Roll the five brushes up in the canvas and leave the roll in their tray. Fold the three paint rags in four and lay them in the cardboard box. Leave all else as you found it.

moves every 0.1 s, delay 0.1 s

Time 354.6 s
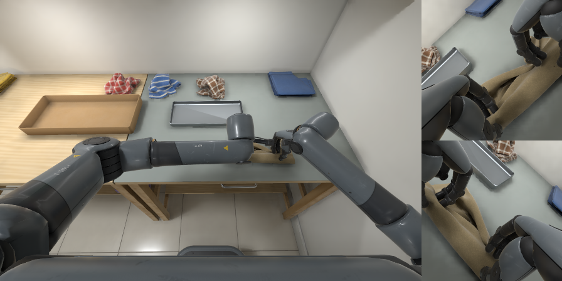C554 R567648339501597474479526594023t517527624i525567624m506566625r487540567e609598247 L528646339500596473480474405016t517468623i525437624m506436624r487459563e437589300 E500554

R500497496494500500500 L500497497495500500500
R500498497496500500500 L500498497496500500500
R500499499498500500500 L500499498498500500500r500500501
Lt500504500i500498501m500498500r500501502
L500500500
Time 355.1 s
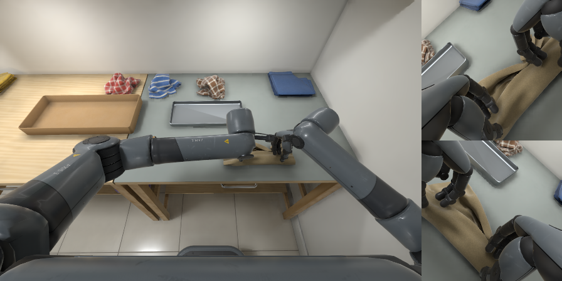C554 R567647337501594466479533592023t517527624i525567624m506566625r487540567e609597250 L528645337500594466480467408017t517469624i525436624m506435625r487459565e437588300 E500554

Li500498500
hold
hold
hold
hold
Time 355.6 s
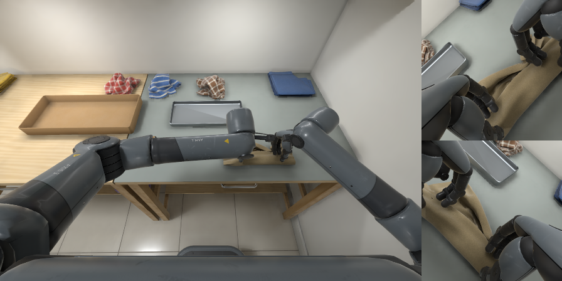C554 R567647338501594466479533592023t517527624i525567624m506566625r487540567e609597250 L528645337500594466480467408023t517473624i525434624m506433625r487460566e437588300 E500554

hold
hold
hold
R500499500t500499500i500501501m500501500 L499499500
R503492502499500500500t500498500m500502500 L496492502499500500500t500502500i500498500m500498500
